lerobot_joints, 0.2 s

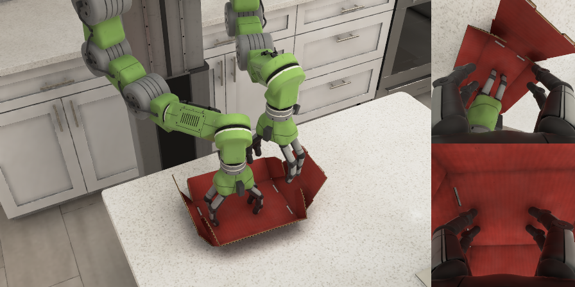R joints -21 -9 65 49 50 -133 -16, 491 -43 17, 0 0 -100, 7 100 0, 87, tips 18 -52 147, 18 52 146, -18 51 146, -18 -53 146. L joints -17 -13 85 44 69 -155 -69, 487 66 125, 1 -4 -100, 89 46 -2, 96, tips 18 57 147, 18 -55 147, -18 -55 147, -18 55 147. Torso joints 781. Base. Camera 1230 -398 923, -71 30 -64, 41 91 -3
{"right_j1.pos": -20.5, "right_j2.pos": -8.6, "right_j3.pos": 64.7, "right_j4.pos": 49.3, "right_j5.pos": 49.6, "right_j6.pos": -133.5, "right_j7.pos": -15.8, "right_grip.pos": 69, "right_thumb_x.pos": 18.1, "right_thumb_y.pos": -51.8, "right_thumb_z.pos": 146.5, "right_index_x.pos": 18.4, "right_index_y.pos": 51.6, "right_index_z.pos": 146.3, "right_middle_x.pos": -18.4, "right_middle_y.pos": 51.0, "right_middle_z.pos": 146.2, "right_ring_x.pos": -18.4, "right_ring_y.pos": -53.0, "right_ring_z.pos": 146.0, "left_j1.pos": -16.6, "left_j2.pos": -13.1, "left_j3.pos": 85.3, "left_j4.pos": 44.5, "left_j5.pos": 69.0, "left_j6.pos": -155.4, "left_j7.pos": -68.7, "left_grip.pos": 76, "left_thumb_x.pos": 18.2, "left_thumb_y.pos": 56.8, "left_thumb_z.pos": 147.2, "left_index_x.pos": 18.4, "left_index_y.pos": -55.2, "left_index_z.pos": 146.8, "left_middle_x.pos": -18.4, "left_middle_y.pos": -54.8, "left_middle_z.pos": 146.8, "left_ring_x.pos": -18.4, "left_ring_y.pos": 54.8, "left_ring_z.pos": 147.0, "t1.pos": 781.1, "forward.pos": 0.0, "left.pos": 0.0, "turn_left.pos": 0.0}

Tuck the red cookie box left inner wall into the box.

{"right_j1.pos": -20.3, "right_j2.pos": -7.6, "right_j3.pos": 61.5, "right_j4.pos": 49.4, "right_j5.pos": 47.7, "right_j6.pos": -130.4, "right_j7.pos": -18.1, "right_grip.pos": 70, "right_thumb_x.pos": 18.1, "right_thumb_y.pos": -51.8, "right_thumb_z.pos": 146.5, "right_index_x.pos": 18.4, "right_index_y.pos": 52.1, "right_index_z.pos": 146.3, "right_middle_x.pos": -18.4, "right_middle_y.pos": 51.9, "right_middle_z.pos": 146.1, "right_ring_x.pos": -18.4, "right_ring_y.pos": -52.0, "right_ring_z.pos": 146.3, "left_j1.pos": -17.2, "left_j2.pos": -11.9, "left_j3.pos": 82.8, "left_j4.pos": 45.0, "left_j5.pos": 67.5, "left_j6.pos": -153.0, "left_j7.pos": -79.0, "left_grip.pos": 95, "left_thumb_x.pos": 18.1, "left_thumb_y.pos": 70.8, "left_thumb_z.pos": 147.2, "left_index_x.pos": 18.4, "left_index_y.pos": -70.2, "left_index_z.pos": 146.8, "left_middle_x.pos": -18.4, "left_middle_y.pos": -69.8, "left_middle_z.pos": 146.8, "left_ring_x.pos": -18.4, "left_ring_y.pos": 69.8, "left_ring_z.pos": 147.0, "t1.pos": 782.8, "forward.pos": 0.0, "left.pos": 0.1, "turn_left.pos": 0.0}
